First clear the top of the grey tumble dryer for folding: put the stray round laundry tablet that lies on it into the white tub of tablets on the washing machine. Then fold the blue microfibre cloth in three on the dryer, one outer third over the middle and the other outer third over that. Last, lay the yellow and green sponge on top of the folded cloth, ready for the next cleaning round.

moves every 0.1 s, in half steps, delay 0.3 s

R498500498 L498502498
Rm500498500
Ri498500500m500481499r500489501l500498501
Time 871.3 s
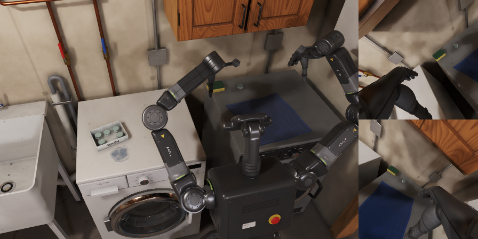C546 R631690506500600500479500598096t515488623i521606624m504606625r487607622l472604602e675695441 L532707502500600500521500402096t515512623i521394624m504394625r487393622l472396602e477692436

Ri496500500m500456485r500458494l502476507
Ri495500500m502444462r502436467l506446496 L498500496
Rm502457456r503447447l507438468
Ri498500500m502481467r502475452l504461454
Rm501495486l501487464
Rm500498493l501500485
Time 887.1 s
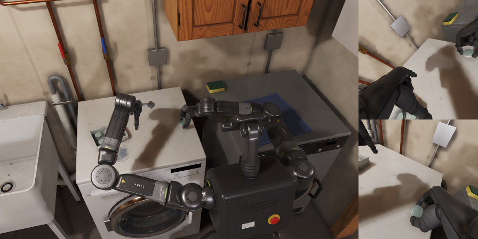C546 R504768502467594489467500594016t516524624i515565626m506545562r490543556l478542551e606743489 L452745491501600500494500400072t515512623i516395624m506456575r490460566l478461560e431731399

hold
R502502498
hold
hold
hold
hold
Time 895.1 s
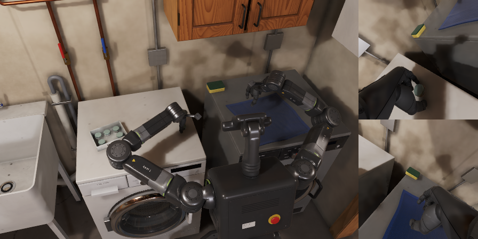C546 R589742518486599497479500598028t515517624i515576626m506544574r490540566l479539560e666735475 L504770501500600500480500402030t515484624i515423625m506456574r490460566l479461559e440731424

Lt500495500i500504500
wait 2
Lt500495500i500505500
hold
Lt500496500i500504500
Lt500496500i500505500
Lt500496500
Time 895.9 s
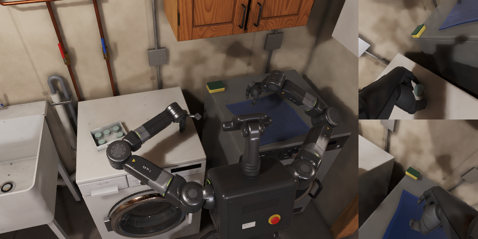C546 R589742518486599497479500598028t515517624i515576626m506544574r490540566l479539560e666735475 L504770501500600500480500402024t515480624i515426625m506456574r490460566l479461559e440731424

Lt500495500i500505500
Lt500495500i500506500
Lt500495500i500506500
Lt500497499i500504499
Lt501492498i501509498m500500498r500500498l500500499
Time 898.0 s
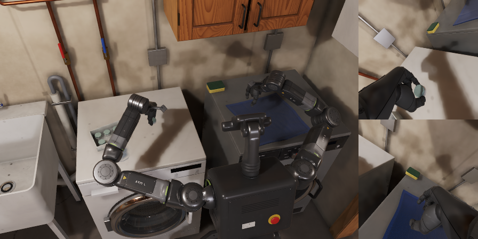C546 R589742518486599497479500598028t515517624i515576626m506544574r490540566l479539560e666735475 L462749491500600500477500403016t515474624i515431625m506455563r490459557l479460551e431733399

L388504473500502500500e496508481
L390508473e495506487
L398508474500502502500e499502494
L412510477500502502500
L429510483
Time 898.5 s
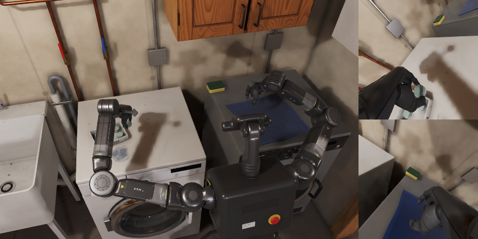C546 R589742518486599497479500598028t515517624i515576626m506544574r490540566l479539560e666735475 L433748484501600500475500403016t515474624i515431625m506455563r490457556l478458551e430735392

L455508487
L481504494
hold
hold
L502500498
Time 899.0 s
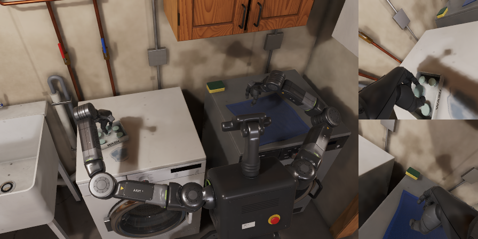C546 R589742518486599497479500598028t515517624i515576626m506544574r490540566l479539560e666735475 L415750480500600500474500403016t515474624i515431625m506455563r490457556l478458551e429736392

hold
hold
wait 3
L504528504
L505556509
L505576509
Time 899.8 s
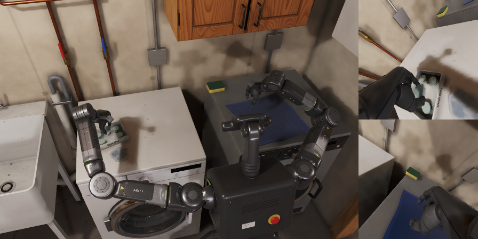C546 R589742518486599497479500598028t515517624i515576626m506544574r490540566l479539560e666735475 L415750480500600500474500403016t515474624i515431625m506455563r490457556l478458551e430736392

L503572506
L504560504
L502544500
L502524498
L502508498
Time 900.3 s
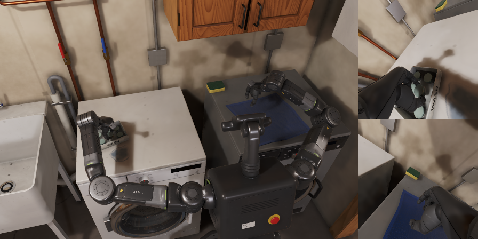C546 R589742518486599497479500598028t515517624i515576626m506544574r490540566l479539560e666735475 L415766482500600500474500403016t515474624i515431625m506455563r490457556l478458551e429741389

hold
hold
R510504505t500505500i500495500 Lt501493499i501507499
R515506512500502500500 Lt500501500i500501500
R520506516500504498500i500495500 Li500499500
R521506514500504498500t500504500i500496500 Lt500501500i500499500
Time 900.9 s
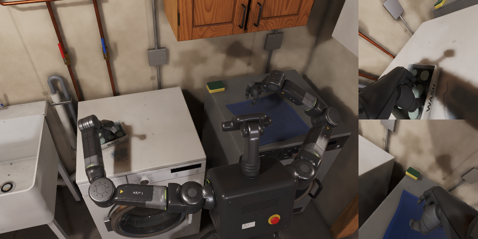C546 R590742518486599497479500598027t515518624i515576626m506544574r490540566l479539560e667735475 L416769482500600500474500403016t515474624i515431625m506455563r490457556l478458551e429741388

R521506514500504498500i500496499 Lt500501500i500498500
R521508514500504500500t500501500i500498500 L502498498t500502500i500497500
R522506516500504498500t500502500i500497500 L502488498t500504500i500496500
R526506519502506498500t501507499i501492499m500500498r500500498l500500498 L502478498i500497500m500501503r500501502l500501501
R526506521502506498500t500501500i500501500m499500500r499500500l500499500 L502466498m500501507r500502505l500500503
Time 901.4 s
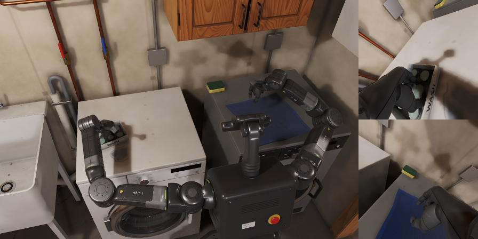C546 R594744523487599497482500598017t515524624i515569625m506544574r490540566l479539560e668736474 L416769482500600500474500403020t514477624i514428626m506455563r490457556l478458551e429741388

R528508521500506498500t500499500m500500501r500500501l500499500 L502460498m500502507r500501504l500501503e501484514
R528506521500506498500i499505501r500500501l500500501 L500454500m500501507r500502506l501502506e502478516
R528506521500508498500 L504450500m500500505r500501505
R526504521500508498500 L525446507l500500503
R528506521500508498500 L551448515r500500502l500500502
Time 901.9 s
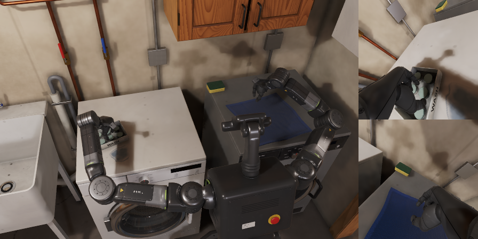C546 R601745528489599498487501599016t515525624i515569625m506544574r490540566l478539560e670737472 L416760482500600500474500403024t514480624i514425626m506457570r490458561l478460555e429739391

R528506521500508498500 L578456526500498498500m500500501r500500502
R528506521500508498500 L597468534500496496500
R526506521500508498500 L605478537498496496500l501500501
R526506521500508498500 L607486537498496496500e507482533
R526506521500508496500 L609492539501494494500e508480535
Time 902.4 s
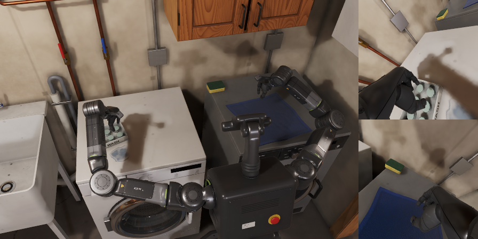C546 R607746534491600499494501600017t515525624i515570626m506544575r490540566l478539560e671738472 L430749487501600500475500403025t514480624i515425626m506457574r490459566l478461559e430735396

R528506521500508496500 L607494537501494494500e512480537
R526506521502508498500 L609496537501494494500e515482546
R526506521502508498500 L609498537501494494500e517480550
R526506521500508498500 L609500537501494494500e521480552
R528504521500508496500 L607502537499494494500e524480557
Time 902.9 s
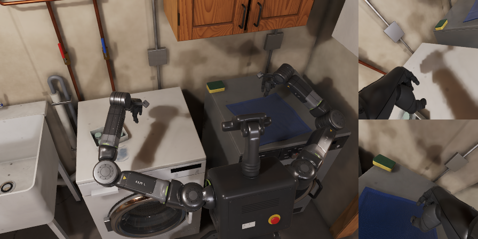C546 R614747540493600499501501600017t515525624i515570626m506544575r490540566l478539560e671738472 L457746497505600499480501402025t514480624i515425626m506457574r490459566l479461560e433730405

R526506521500508496500 L607504537499492494500e528480561
R526508521500506498500 L607504537499492494500e532480562
R526506521500506498500 L607504537501492494500e536476562
R526504521500508498500 L607504537501494494500
R526506519500508498500 L607508537501492492500
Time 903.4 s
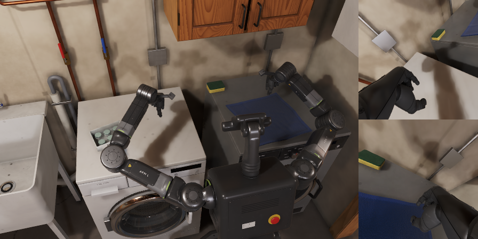C546 R621749546495600500507501600017t515525624i515570626m506544575r490540566l478539560e671738472 L484746507510599499486500401025t514480624i515425626m506457574r490459566l479461560e439725419

R524508521500508498500 L605510537501492492500
R526508521500506496500 L607510537501492494500e558480564
R524508519502506496500 L607508537501494494500e564480563
R522508516502506498500 L607510537501494494500e568484561
R522510516500506498500 L607512537501492494500e574490562
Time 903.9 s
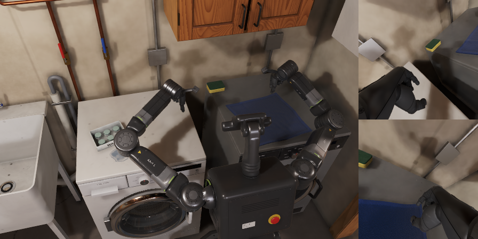C546 R627750551497600499514501599017t515525624i515570626m506544575r490540566l478539560e670738472 L511748517516599500492501400025t514480624i515425626m506457574r490459566l479461560e451721435

R518512516500504498500 L605512537501492494500e577490556
R518512516500504498500 L603514537501494494500
R519510514500506498500 L605516537501494494500
R519508514 L605516537501494494500
R513510509 L605516535501494494500e594504542
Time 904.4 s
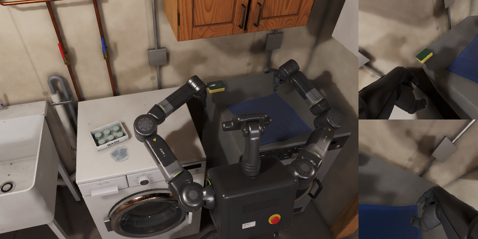C546 R633753556499600500518500598017t515525624i515570626m506544575r490540566l478539560e670738473 L539751527521598500498500400025t514480624i515425626m506457574r490459566l479461560e470718450

R509512507502502500500 L605518535501494494500e601502536
R506514505 L599518534
R506512505500502498500 L587518531500496496500
R506512503500502498500 L572518525
R504512502 L556516518
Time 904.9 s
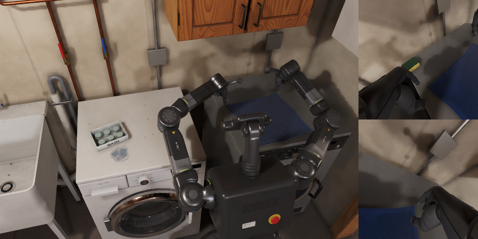C546 R636755559499600500521500598017t515525624i515570626m506544575r490540566l478539560e670739473 L566755537525597500503500400025t514480624i515425626m506457574r490459566l479461560e494719460

L531508509
R500504500
hold
hold
hold
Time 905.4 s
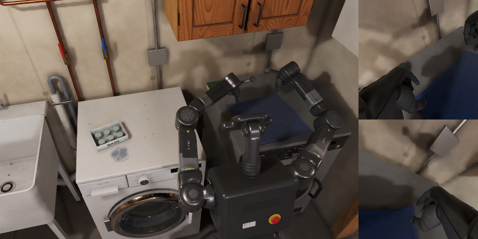C546 R638758560500600500522500598017t515525624i515570626m506544575r490540566l478539560e670740473 L578758542526597501504500400025t514480624i515425626m506457574r490459566l479461560e508722463

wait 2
R498498496 L496502496
hold
L496500498
hold
L498500498
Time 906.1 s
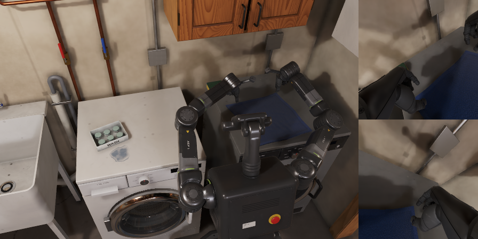C546 R638758560500600500522500598017t515525624i515570626m506544575r490540566l478539560e670740473 L577758542526597501504500400025t514480624i515425626m506457574r490459566l479461560e507722463

hold
R496512498 L500512496t501498500i501503500
R496534496 L505534492t501495499i501506499r500500499l500500499
R496550496 L507550493t500498500i500503500r500501500l500501500
R496554498 L505556494t500498500i500503500l500501500
R494546497 L503548494t500494499i500506499m500500499r500500499l500500499
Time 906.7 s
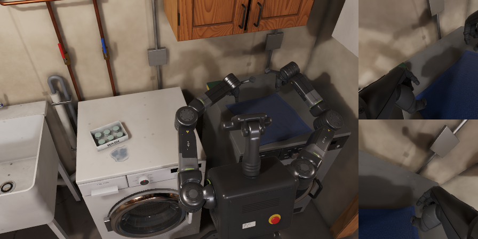C546 R637760560500600500522499598017t515525624i515570626m506544575r490540566l478539560e670741473 L578760541526597501504500400022t515479624i515428625m506457574r490459566l479461559e507723463

R496538496 L501538494t501500500i500501500m500500501r500499500l500499500
R498522498 L500524496t500495499i500506499m500500499r500500499l500499499e500522504
R500512498 Lt500501501i500498501m500500501r500500501l500500501
Lt500499500i500502500m500499500
Ri500499499 Lt500494499i501506499m500499498r500500498l501500498
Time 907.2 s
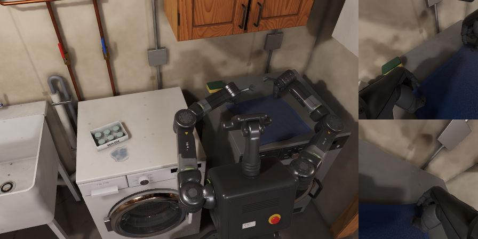C546 R637770560500600501522499598017t515525624i515570626m506544575r490540566l478539560e672745471 L579770541526596501504500400015t516474624i515432625m507457574r490459565l478461559e505729464

R498512498 Lm500500497r500500497
Lt499496499i500504499m500500497
Rt500499501 Lt499500500i499500500m500500497r500500497l500500498
Rt500502500i500497500m500500499 Lt499501501i499498501m500500497l500499498
Rt501508499i501492499m500500497r500500498l501500498 Lt499502501m500500498r500499498
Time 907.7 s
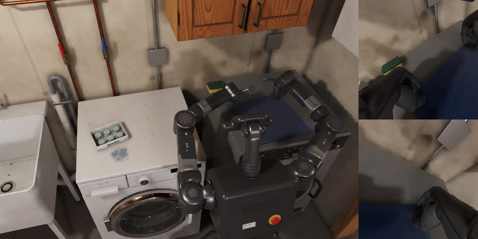C546 R637770560500600501522499598016t515525624i515569625m506544575r490540566l478539560e672745471 L579770541527596501504500400007t516470623i516438624m507456571r490460563l479461557e506730465

R500510498t501517496i502484496r500500497 Lt500494499i501505499
R500508496t503526491i504476491m500500497l501500497 L498508496t500484496i502515495r500499499
R499506494t503524491i504479491m500500497r500500497 L499506494t502476491i504523490m500499498r500499498l500500498
R499502494t502518493i502485494m500500497r500500497l501500497 Lt501479493m500500497r500500497
R497502492m500500497 L499504494t500481492i502518492r500500497l500499498
R497502492i501484494m500500497r500500497l500501498 L499504492m500500497r500499497l500499498
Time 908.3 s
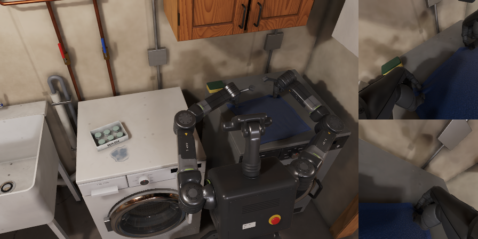C546 R637771560500600500522500598000t516538621i517555621m507544571r490540563l479539557e672746471 L579770540527596501504500400000t517463622i517445622m507456568r490459561l479460555e505730465

R499502490t502519493i503482493m500500497l500500498 L499504492i498517492
R499502492t503520492m500500497r500501497l500500498 L499504492t498481492m500499498l500499498
R497504492i502481492m500500497l500501498 Li497518492r499499499
R497504492t501520492i497480491r500501498l500501498 L497504494t499480492m500499499
R497504492t502520492m500501498 L497504494i500520491
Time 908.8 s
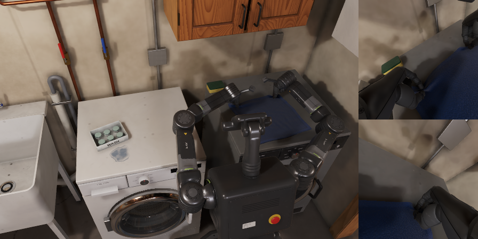C546 R637770558500600501522499598000t517539622i520555623m507544566r490540560l479540554e673745470 L579770539526596501504500400000t520462622i522445623m507456564r490458557l478459552e504729465

R499504492t503521491i499479490r499501499l500501499 L497506494t502478491i504521491
R501490488t504522490i500478489m500501499 L499492490
R504470484 L502472484i503522490
R509450473r500501499 L507452473t502476490
R510444459 L512444459i504522489
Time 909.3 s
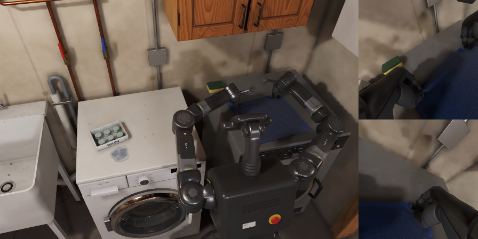C546 R636770557500600501522499598000t514540622i520555624m507545563r490541557l478541551e674745470 L579770539526596501504500400000t516462623i517445624m507455563r490457556l478458551e504729464

R516452445r500501499 L516452443
R518466438r500501499 L519466436i504523489e491468489
R521484432 L519484434e491468489
R521498428 L521498430t503475489e493476491
R521516432 L519516432
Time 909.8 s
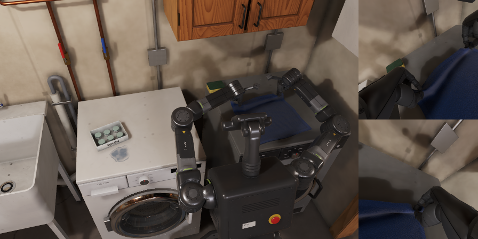C546 R639759548500600501522499598000t512540622i517554624m507545563r490542556l478541551e679742464 L582759529526597501504500400000t516462623i517446624m507455563r490457556l478458551e502721462

R518530440 L518530438
R513540451 L513540451
R507542467498500500500 L509542467i505524488
R504530482 L504532482
R501514492
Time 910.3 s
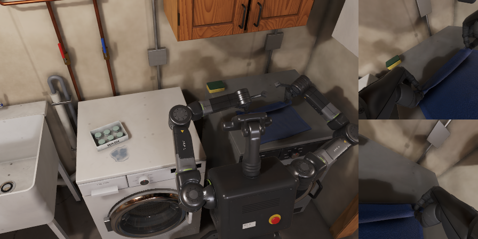C546 R645761532500600501522499598000t513540622i517554624m507545563r490543556l478541551e689744452 L587761513526597501504500400000t516462623i516446624m507455563r490457556l478458551e500719461

L498504496
hold
Lt503474488
hold
Rt505521491i503479490 Lt503475489i505522489
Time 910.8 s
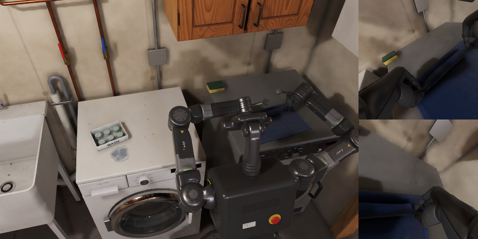C546 R646766529500600500522500598000t512540622i517554624m507545563r490543556l478541551e691745449 L588766510526597501504500400000t516462623i516446624m507455563r490457556l478458551e500720462

R498500496t504511496i501489495m500500502r500499502l500500501 L498500496t501486494i502512494m500500502r500501502l500501501
R501500492t503494501i499505500m500499504r500498507l501499503 L501500492t500503500i500495500m500501507r500502506l501501504
R501500486t503485502i498514501m500499510r500498506l500498505 L501500486t500513501i499485501r501504507l501503508
R504502478t503483502i498516501r500499508 L504500480t500514501i499484501r500501507
R509500471 L507500473t500512501m499500502
R512498465t500495501i499504501r500499503l501500502 L510498463t499505500i499496500m499500502r500499503l500500502e506488497
R512494459m499500502r500500501 L512496457t500501500e509482495
R513490453l501500502 L515490453m500500502
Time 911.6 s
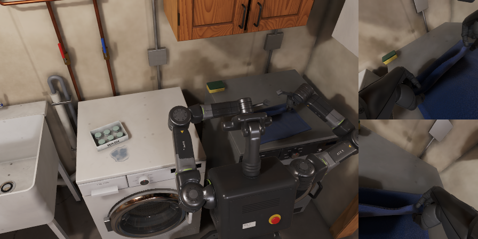C546 R646766526500600500522500598014t515527624i515568625m507544572r490540564l478539556e692745446 L589766508526597501504500400015t515474624i516432625m507456570r490460564l479461558e500720461

R515482449i500499500l500500502 L515484451m500500502
R517472447500494500500 L515474447m500500502
R524466440500484500500 L517468435m500500502
R529470433500474500500 L519468428500498500500e522464486
R531478431500470500500 L522476426e524454480
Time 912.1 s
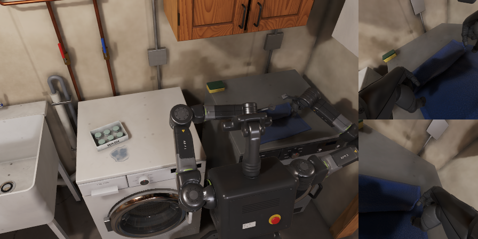C546 R650763515500600500522500598018t515524625i515570626m506544574r490540566l479539559e696744437 L593763497526596501504500400018t515476624i515430625m506456572r490460566l479461559e502715460

R529486437500470500500 L521486432m500500501e525446474
R524496446498476500500e511510435 L516498443e526462481
R518502460500484500500 L510504457e519478488
R508504477 L504506476
hold
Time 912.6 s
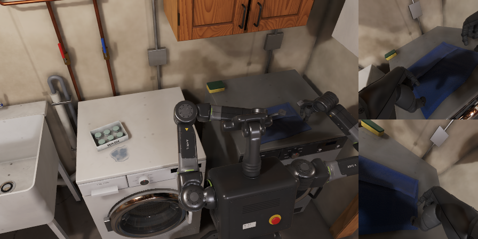C546 R657757500500600501500499600018t515524625i515570626m506544574r490540566l479539559e701744417 L598757480526597502505500400018t515476624i515430625m506456574r490460566l479461559e507705455

hold
L498500500
hold
hold
R493520505 L494522501
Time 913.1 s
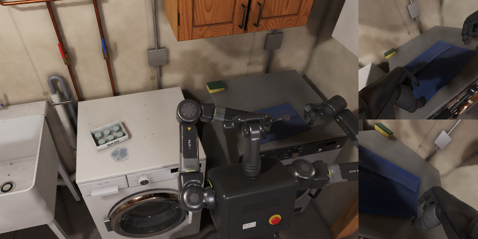C546 R659757496500600501495499600018t515524625i515570626m506544574r490540566l479539559e701745414 L599758476526597501505500400018t515476624i515430625m506456574r490460566l479461559e508704455

R489542513 L491542505
R488554515 L491556505
R491550511500500500500 L494552503
R493542505 L496542502
R496532502 L496532500
